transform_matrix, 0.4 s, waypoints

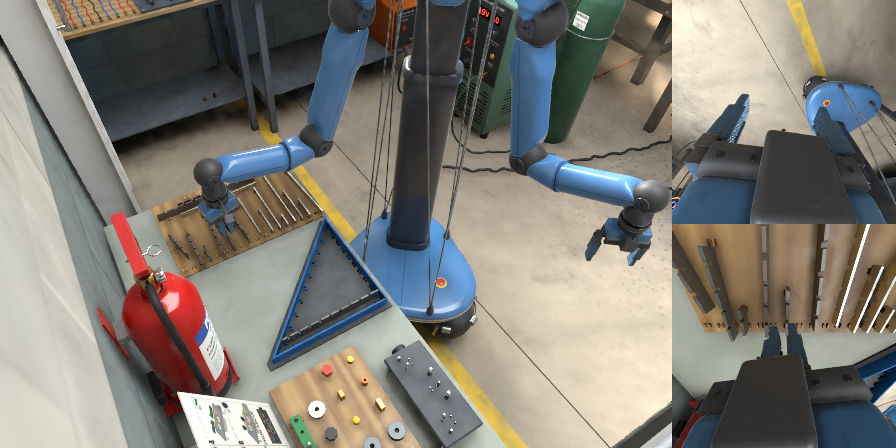R 381 -530 72, 0 1 -100, -78 63 0, 13. L 343 503 111, 0 0 -100, 0 -100 0, 94. Base. Camera 1222 -51 1154, -64 -12 -76, -17 99 -2
right matrix: -0.628 -0.778 0.001 0.381 -0.778 0.628 0.006 -0.530 -0.005 0.002 -1.000 0.072; gripper: 0.013
left matrix: 1.000 0.000 0.000 0.343 0.000 -1.000 -0.001 0.503 0.000 0.001 -1.000 0.111; gripper: 0.094
base: 0.000 0.000 0.000

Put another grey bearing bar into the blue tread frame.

right matrix: -0.797 -0.603 0.002 0.346 -0.603 0.797 0.002 -0.590 -0.002 0.001 -1.000 0.063
left matrix: 1.000 0.000 0.000 0.344 0.000 -1.000 0.000 0.503 0.000 0.000 -1.000 0.111
